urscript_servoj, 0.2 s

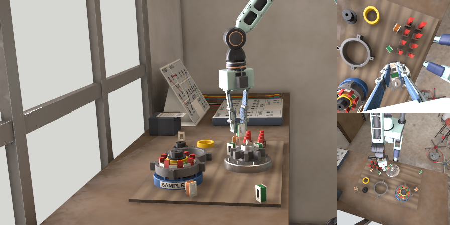R joints -16 28 -2 113 1 39 70, 459 104 122, -1 -1 -100, -84 -54 1, 23. Torso joints 379. Base. Camera 272 1652 495, 26 -95 -20, -97 -25 -6
servoj([-0.2726, 0.4941, -0.0392, 1.9781, 0.0252, 0.6807, 1.2221])
rq_move(213)
set_torso([0.379])
set_base([0.000, 0.000, 0.0000])

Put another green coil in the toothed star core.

servoj([-0.2326, 0.5933, 0.0117, 1.8917, -0.0054, 0.6573, 1.0528])
rq_move(233)
